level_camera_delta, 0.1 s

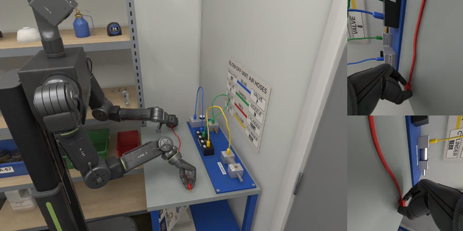R 45 755 708, 6 74 -67, 98 7 17, 2, tips 13 29 104, 13 50 106, 5 37 55, -8 33 50, -18 33 45. L -34 756 1179, -14 75 64, -99 -6 -15, 1, tips 13 -30 104, 13 -51 105, 6 -37 55, -8 -34 50, -18 -34 45. Base. Camera 767, -1 50 87, 100 3 0

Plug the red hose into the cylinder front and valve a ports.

R500494500519503501498t502521491i504478491m500500499r500500499l500500499 L500492495481496491499t500486495i503514495m500500499r500499498l500499499 B500500500
